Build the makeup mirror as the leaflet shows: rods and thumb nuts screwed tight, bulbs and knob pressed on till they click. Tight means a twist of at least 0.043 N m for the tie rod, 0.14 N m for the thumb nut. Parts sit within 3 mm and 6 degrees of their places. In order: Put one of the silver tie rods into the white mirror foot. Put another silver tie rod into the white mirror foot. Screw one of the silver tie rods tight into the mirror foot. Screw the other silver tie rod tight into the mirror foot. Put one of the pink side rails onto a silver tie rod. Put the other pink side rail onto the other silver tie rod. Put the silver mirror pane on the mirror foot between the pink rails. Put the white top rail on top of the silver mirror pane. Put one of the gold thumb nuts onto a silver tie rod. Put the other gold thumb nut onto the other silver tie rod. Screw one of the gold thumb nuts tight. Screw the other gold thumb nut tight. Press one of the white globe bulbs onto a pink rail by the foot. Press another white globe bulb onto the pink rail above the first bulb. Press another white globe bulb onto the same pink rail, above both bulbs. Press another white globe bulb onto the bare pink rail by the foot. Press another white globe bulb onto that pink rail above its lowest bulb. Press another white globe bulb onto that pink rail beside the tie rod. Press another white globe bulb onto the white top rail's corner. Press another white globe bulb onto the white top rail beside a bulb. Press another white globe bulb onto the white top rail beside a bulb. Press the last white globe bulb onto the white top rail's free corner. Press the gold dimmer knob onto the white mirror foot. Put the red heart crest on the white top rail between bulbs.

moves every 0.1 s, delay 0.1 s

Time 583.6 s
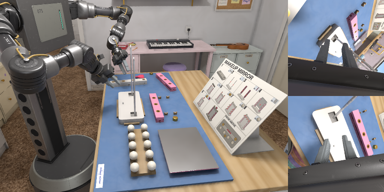C529 R464611482553576538583445495030e411561395 L474614533543570443557430457029e469542630

R514499481475481491500
R514499482476481492500
R513499485480484494500
R510500488485489496500
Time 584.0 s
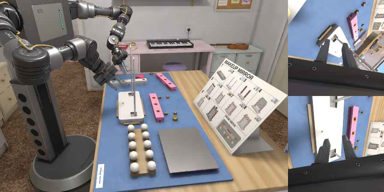C529 R469610474555580526570439538030e416554396 L474614533543570443557430457029e469542630

R506501493491494498500 L501502499
hold
hold
R502502500500500500500
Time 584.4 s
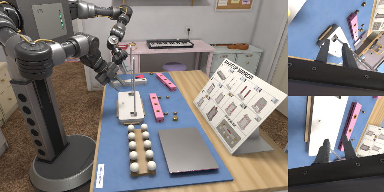C529 R471609471556581520562443554030e418551397 L474614533543570443557430457029e469542630

hold
R502501499 L502500499
R502497499e501488499 L502496499e498494504
R502491499e501481499 L501490499e498488504
R501484500e501475500 L501483499e498482504
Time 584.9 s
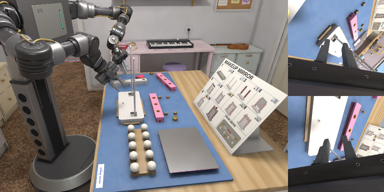C529 R472608471556581520562443554030e418550397 L474613533543570443557430457029e469541630

R501478500e502471500 L501477500e498476504
R501473500e503467500 L501472500e499471504
R502473499e503467500 L501473500e499471503
R502477499e502469500 L501476499e498475504
